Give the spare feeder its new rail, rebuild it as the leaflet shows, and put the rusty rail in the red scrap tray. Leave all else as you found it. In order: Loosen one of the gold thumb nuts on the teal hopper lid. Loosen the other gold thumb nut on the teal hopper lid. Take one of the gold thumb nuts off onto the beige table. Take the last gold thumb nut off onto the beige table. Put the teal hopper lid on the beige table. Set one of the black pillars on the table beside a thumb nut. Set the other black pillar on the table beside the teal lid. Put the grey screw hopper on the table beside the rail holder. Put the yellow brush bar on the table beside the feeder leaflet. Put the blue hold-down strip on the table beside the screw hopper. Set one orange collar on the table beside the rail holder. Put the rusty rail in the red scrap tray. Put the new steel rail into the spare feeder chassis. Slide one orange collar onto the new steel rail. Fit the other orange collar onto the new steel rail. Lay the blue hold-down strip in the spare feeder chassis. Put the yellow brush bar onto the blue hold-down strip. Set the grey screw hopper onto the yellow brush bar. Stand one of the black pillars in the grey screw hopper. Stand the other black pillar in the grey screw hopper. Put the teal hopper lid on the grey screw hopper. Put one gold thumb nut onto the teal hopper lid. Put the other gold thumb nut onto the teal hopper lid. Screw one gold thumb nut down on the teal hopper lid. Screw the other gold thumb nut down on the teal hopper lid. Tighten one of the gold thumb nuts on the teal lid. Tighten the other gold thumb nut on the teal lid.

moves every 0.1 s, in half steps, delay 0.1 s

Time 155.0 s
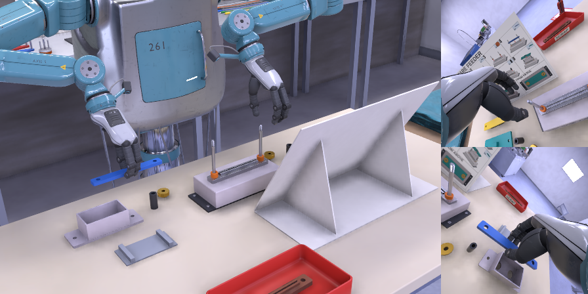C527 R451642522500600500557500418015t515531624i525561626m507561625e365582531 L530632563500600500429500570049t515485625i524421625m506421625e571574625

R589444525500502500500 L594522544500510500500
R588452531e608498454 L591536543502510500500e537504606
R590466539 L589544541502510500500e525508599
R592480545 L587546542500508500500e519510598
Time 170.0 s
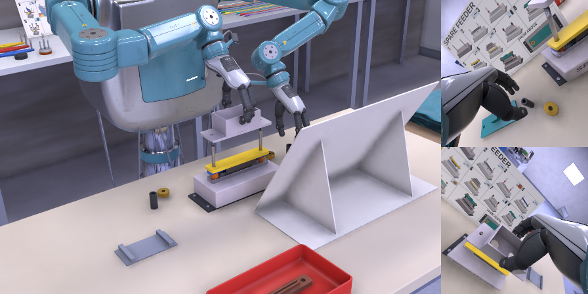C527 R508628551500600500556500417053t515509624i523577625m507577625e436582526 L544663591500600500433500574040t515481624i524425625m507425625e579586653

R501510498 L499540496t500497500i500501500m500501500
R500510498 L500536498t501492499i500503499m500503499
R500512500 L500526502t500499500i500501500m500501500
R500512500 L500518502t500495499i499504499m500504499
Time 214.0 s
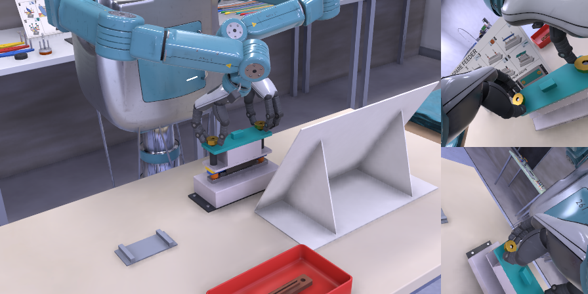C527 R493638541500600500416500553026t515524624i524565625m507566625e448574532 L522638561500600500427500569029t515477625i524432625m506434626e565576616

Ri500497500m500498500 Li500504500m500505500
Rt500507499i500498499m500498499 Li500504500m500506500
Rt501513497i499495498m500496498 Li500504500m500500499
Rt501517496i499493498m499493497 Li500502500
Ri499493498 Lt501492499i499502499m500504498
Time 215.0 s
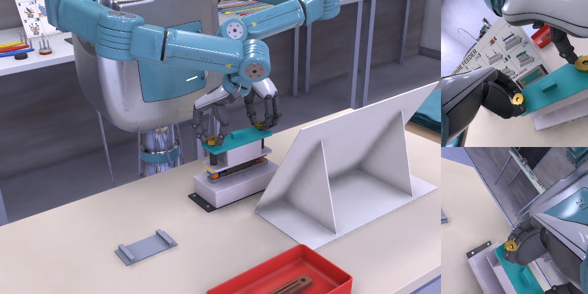C527 R493638541500600500417500555022t515526624i524563625m506564625e447575531 L522638560500600500429500570024t515475624i524436625m506437626e566574617

R502500500500602500500e444506467 L498502500500604502500
R502500500500612500500 L498502500500612502500
R502498500500606500500e416498462 L499502502500604502500t500488497i499506498m500507497e527470563
R501498498502592500500 L497502503500592502500t500486497i499507498m500508497e513460536
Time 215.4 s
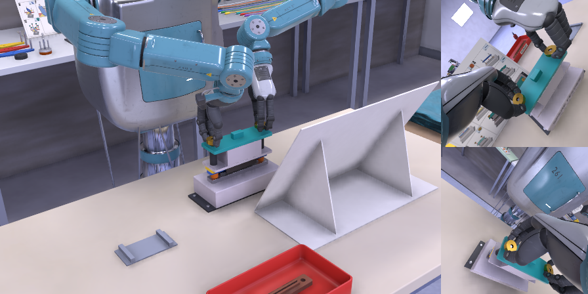C527 R493638541499600499476501597022t515527624i524564625m506564625e433576524 L522638560500600500495500600023t516475624i524436625m506438625e575569633

R501498498501582498500 L497502503500584502500m500509497e501448512
R501498498500574498500 L499502504500574502500t500486497
R500498498500564498500 L500502502500562502500
R501498498500558498500e448486491 L500502502502556500500
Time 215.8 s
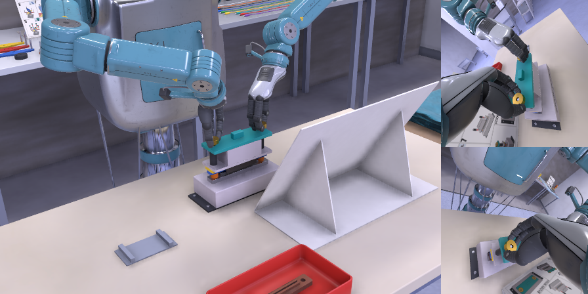C527 R493638541499600500533500594022t515527624i525564625m506564625e418575520 L522638560500600500551500586023t515474624i524436625m506437626e574560633

R501498498500558500500 L500502502502556500500
R501498498500566500500 L500502502502566500500e502546491
R501500498500576498500e458452498 L501502504502576501500
R501500498500578498500 L499502504500580502500
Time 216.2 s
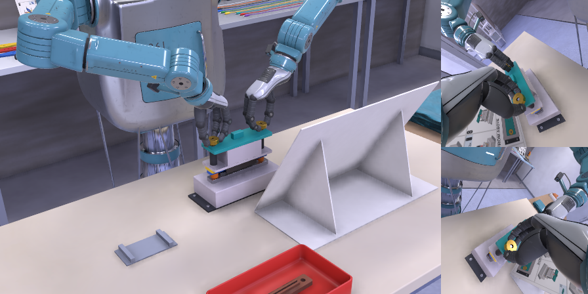C527 R493638541499600500572501569022t515527624i525564625m506564625e409568519 L522638560501600500584499555023t516474624i524436625m506437626e574568631

R501498498500568498500 L499500502500570502500
R501498498500556498500e502432510 L500500502502556500500
R500498498500548500500i498491498e508450508 L500500502502550500500e477508460
R500500498500546500500e496492501 L500500502500550500500t499489497i499506498
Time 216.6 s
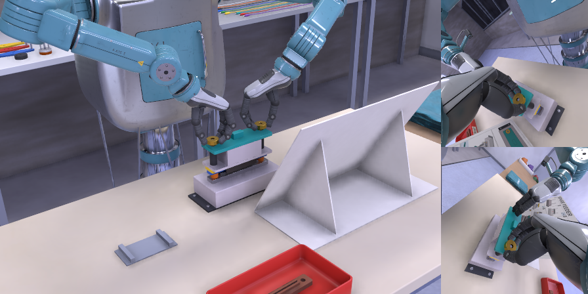C527 R493638541500600500596500528022t516527624i525564625m506564625e408556520 L522638560500600500599500510023t515474624i524436625m506437626e570574623

R500500500500556500500 L500502502500558500500t499486497i499507498m499510496
R500500500498572500500e474580488 L502500501501572498500
R500500498500586500500 L502500501501584498500t500489497i499505498m500508496
R499500496500598500500 L502500501500596498500t500491498m500508497e442500436
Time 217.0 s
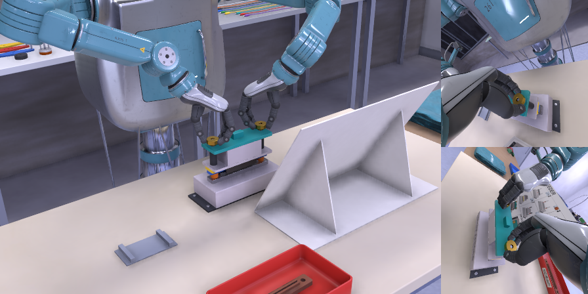C527 R493638541499600500598501483022t515527624i524563626m506564625e406568518 L522638561500600500593500463022t514474624i524436625m506438626e562576612

R499500496498608500500 L502500501500606500500
R500500498498614500500 L504500501500610498500i500504499e433492441
R500500498500608500500e598518518 L502500500500606498500
R500498498500572500500 L502500500501570498500
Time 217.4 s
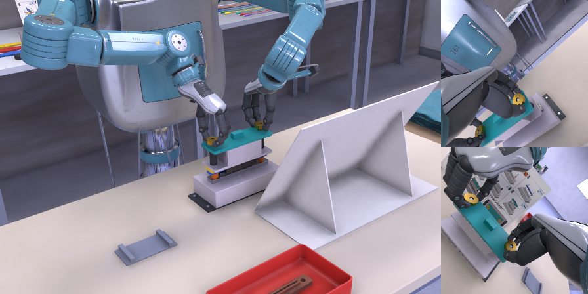C527 R493638541500600501557500418022t516527624i524564626m506564625e423574520 L522638561500600500540500408023t514475624i524436625m506437626e549574600

R500498498498528500500 L502500500502528500500
Lt500489498i499505499
Lt501487497m500509496
Rt500512497i498493497m501495498 Lt501489498m500508497
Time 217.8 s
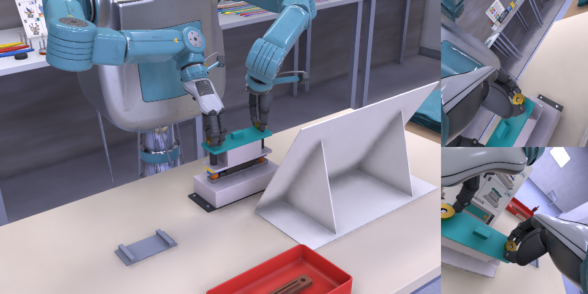C527 R493638541500600500538500407023t515526624i524563625m506564625e426575521 L522638561500600501519501402023t514475624i524437625m506438626e546574599

Rt500505499i499497499m500498499 Lt500496499i500502499m500503499
Rt500499500i500501500m500501500 Lt500501500i500499500m500499500
Rt500499500i500501500 Lt500501500i500498500m500499500
Rt500499500i500502500m500502500 Lt500502500i500498500m500498500
Rt500499500i500503500m500503500 Lt500502500i500497500m500498500
R500502500500494500500t500496500i500506500m500506500 L500500500498494500500t500505500i500494500m500494500
R500502500500458500500t500494500i500508500m500508500e465484490 L500500500498458500500t501505500i500493500m500489499
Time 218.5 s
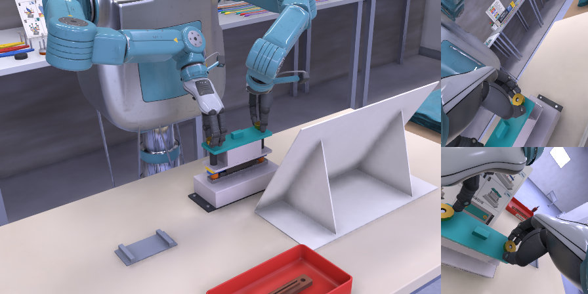C527 R493638541500600500539500408030t515522624i524567625m506567625e425575521 L522638561500600500521500402030t514478624i524433625m505433626e547574599

R500500500500416500500 L498500499500414500500t501502500i500494500m501491499
R500500502500392500500t500499500 L498500499500392500500m501496499e560506549
R499500502500388500500 L500500500500390500500m501500500
R499498502500398500500e437466495 L500500500500400502500i499499500e561498563
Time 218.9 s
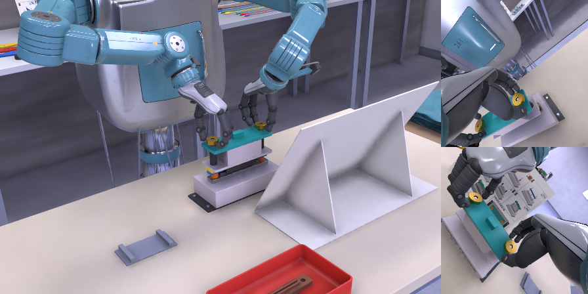C527 R493639541499600500589501455040t515519624i524574625m506574625e409570518 L522638561501600500579499439039t515480624i524427625m506426625e558575608

R500498502502412500500e472450503 L498500500500412502500
R500500500502422500500m501500500 L498500500500422502500
R500500498502432500500 L500500500499432502500
R501498498501442498500 L500500500498440500500
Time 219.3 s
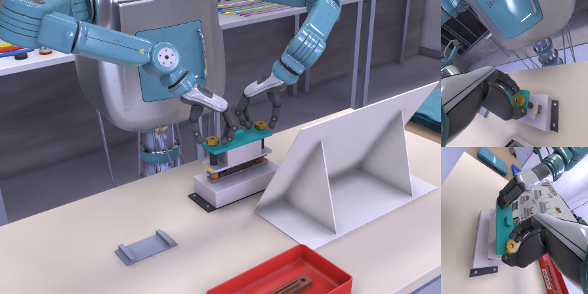C527 R493639541499600500599501512039t516519624i524574625m507574625e406560519 L522638561500600500600500493039t515480624i523426625m507426625e568574620

R503498497500446498500e501516498 L500500500500446500500
R502500500500446500500 L500500500500446500500e522480538
R498502500500436502500 L500500498500436500500
R499500502500424500500 L500500498498426500500e515450535
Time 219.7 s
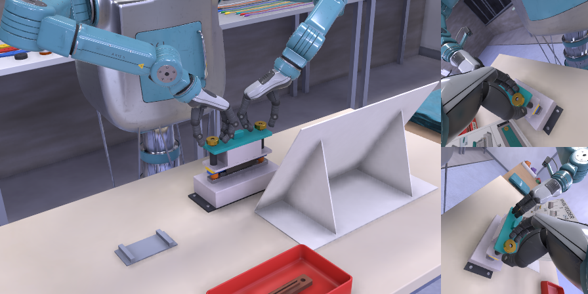C527 R493638541499600500585501552039t516519624i524574625m507574625e407566519 L522638560501600500593499536039t515480624i523426625m507426625e573570629

R499500504500420500500 L500500500498422500500
R500498502500432498500 L502498500500434500500
R500500500500448500500 L500498500500448502500e486436495
R500502500500454500500 L500500500500454502500e483442490
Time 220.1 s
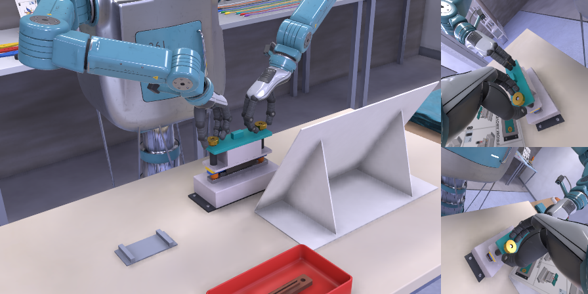C527 R493638541500600500550500587039t516519624i524574625m507574625e415574519 L522638560501600500566499576039t515480624i523426625m507426625e573557631

R500502500500456500500 L499500502500456500500e493478498
R500500500498452500500 L497500503500452500500e514528515
R500500500498434500500 L500502500500434500500
R500500500498418500500e576502522 L503500497500416500500e519590510
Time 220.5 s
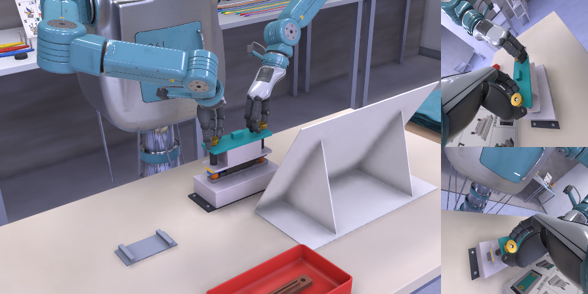C527 R493638541500600500512500599039t516519624i524574625m507574625e425576521 L521639561500600501532499595039t515480624i523426625m507426625e574559632

R500500500498406500500 L503496495498404499500
R500500500498396500500e590496537 L506498499498394499500
R500502500499390502500 L501500498498388499500
R500500498498388500500e572488541 L500500498500386498500e448522410
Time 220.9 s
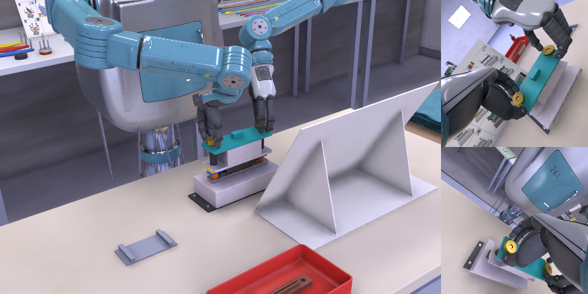C527 R493638541501600501441500581039t516519624i524574625m507574625e443576528 L522638561499600500458500591039t515480624i523426625m507426625e571572624

R500500498498416500500 L498500500500416498500e453504429
R500500498498462500500 L498500500500460498500
hold
R500500500498500500500 L500500500
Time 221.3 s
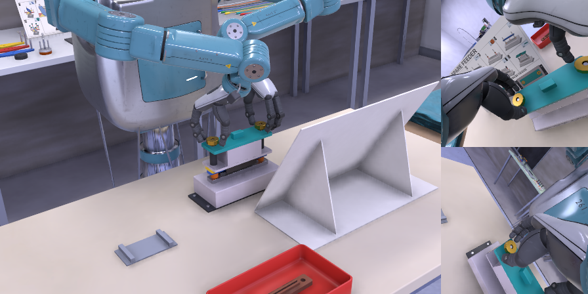C527 R493638541500600501416500554039t516519624i524574625m507574625e448574532 L522638561500600499427500568039t515480624i523426625m507426625e565573615

R500500500
Ri500499500 Lt500499500
R500500500500500500500t500505500i500495500m500496500 Lt500495500i500504500m500505500
hold
Ri500495500m500496500 Lt500495500i500504500m500505500
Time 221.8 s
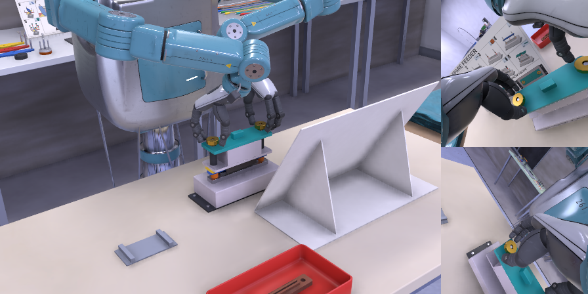C527 R493638541500600500416500554035t516521624i524571625m507572625e448574532 L522638561500600500427500568035t515478624i523428625m507428625e565573615

Rt499504500i500495500m500496500 Lt500496500i500504500m500505500
Rt499504500i500495500m500496500 Lt500501500i500504500m500505500
Rt500501500i500495500m500496500 Lt500501500i500504500m500505500
Rt500499500i500494500m500496500 Li500504500m500505500
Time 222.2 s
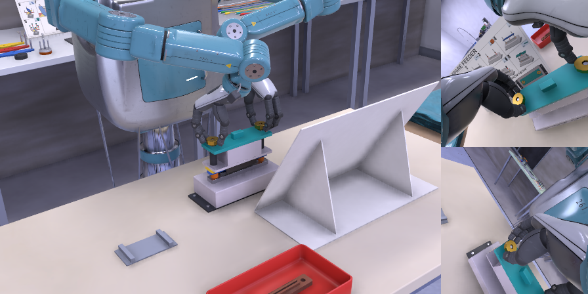C527 R493638541500600500416500554026t515525625i524565626m507567625e448574532 L522638561500600500427500568028t515476625i523433625m507434625e565573615

Ri500499500m500496500 Li500504500m500505500
Rt500506499i499498499m500499500 Li500504500m500499500
Rt501513497i499496498m499498498 Lt500497499i501500500m500502499
Rt501519495i498492497m499495497 Lt501491498i500502499m499504498
Rt501517496 Lt501486497i499505498m499508497
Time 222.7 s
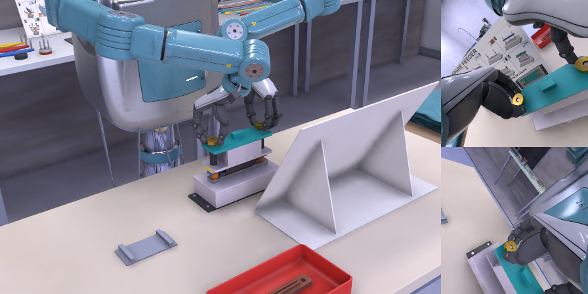C527 R493638541500600500416500554023t515526624i524564625m506566625e448574532 L522638560500600500427500568026t515476624i524436626m507436626e565573615

R500500502500528500500m500494498 L500500500500530500500t501488498m500507498
R500500502500574500500t502515496 L500500500500574500500e539480556
R500500502500604500500 L500500500500602500500
R500500502502612500500e422504460 L498502500500612500500t500488497e545472577
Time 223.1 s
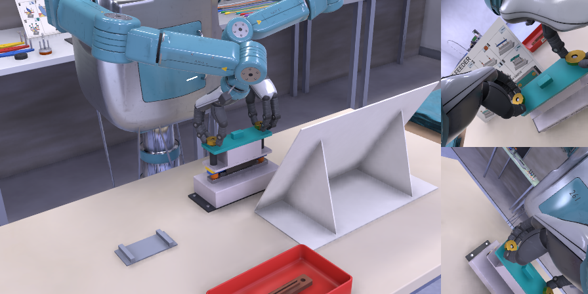C527 R493638541500600499439500580023t515527624i524564625m506565625e441576528 L522638560500600500455500589023t516475624i524436625m507437625e571570625

R502500500502604500500 L499502502500606502500t500487497i499506499
R502498500500590500500 L499502502502592501500t500485496i499506498m499508497e513458536
R502500500500582500500 L499502502502584501500i499507498e498440509
R502500500501570498500 L499502502500572502500
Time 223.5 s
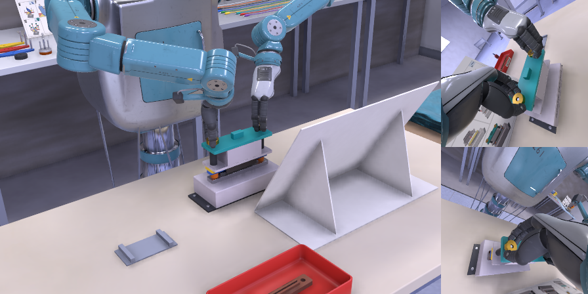C527 R493638541499600499508501600022t516527624i524564625m506565625e425576521 L522638561501600501527499596023t516474624i524436625m506437626e574560633

R502498500501558498500e446490489 L500500502500558502500i499508498m500509496
R502498500500552500500 L502500501500550502500e501510498
R501500498500550500500 L500502500500548500500
R501500498500554500500 L500502502500556500500t499490498i499505499m500506498
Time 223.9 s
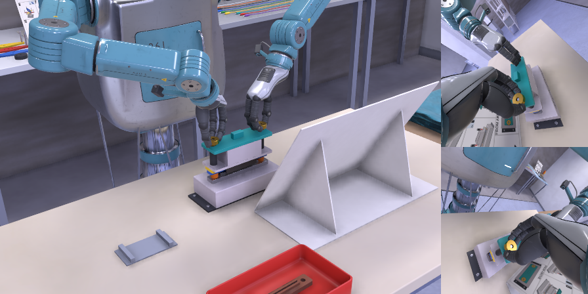C527 R493638541499600500550500587022t516527624i524564625m506565625e414574519 L522638560500600500564500576023t516474624i524436625m506437625e574560632

R501500498500568498500e456466497 L500502502500570500500t499489497i499506498m500507497
R503500497498578499500t500514496i499491498e467440500 L500500502500580502500t499487497i499507498m500508497
R503500497500574500500 L500500502500576502500t500486497i499508498
R501500496500562500500e498434507 L500500502500562500500m499509497
